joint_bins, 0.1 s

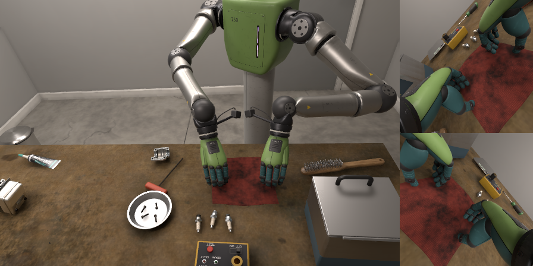R joints 76 -13 -88 49 71 -49 9, 589 251 935, 0 -1 -100, 56 83 0, 40, tips 15 19 124, 21 74 125, 4 74 125, -12 75 122, -28 77 109. L joints 17 62 -24 119 34 -79 59, 493 369 935, 1 0 -100, -94 -35 -1, 40, tips 14 -19 124, 21 -74 125, 4 -74 125, -12 -75 122, -28 -77 109. Camera 1015 664 1611, -51 -58 -64, -69 72 -10

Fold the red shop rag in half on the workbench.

128 128 128 128 128 128 128 106 128 128 128 128 128 128 128 128 128 128 128 128 128 128 128 128 128 128 128 128 128 128 105 128 127 128 128 128 128 128 128 128 128 128 128 128 128 128
